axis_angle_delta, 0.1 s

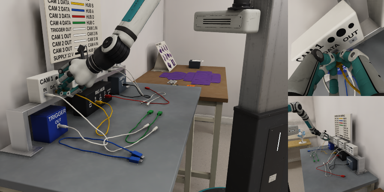R 159 784 179, 59 59 -55, -39 -39 -83, 12, tips 0 -8 143, 9 -2 143, 14 9 145, -14 10 145, -8 -1 142. Base. Camera -718 922 401, 85 -45 -29, -47 -88 0

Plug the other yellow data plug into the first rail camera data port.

position: 0.0 0.2 0.0; rotation: 0.75 0.65 0.15 0.1; gripper: 0.0; thumb: 0.0 0.9 -0.6; index: -1.4 0.3 -1.0; middle: -1.6 -1.1 -1.1; ring: 1.6 -1.3 -1.2; little: 1.4 0.3 -1.0
base: 0.0 0.0 0.0
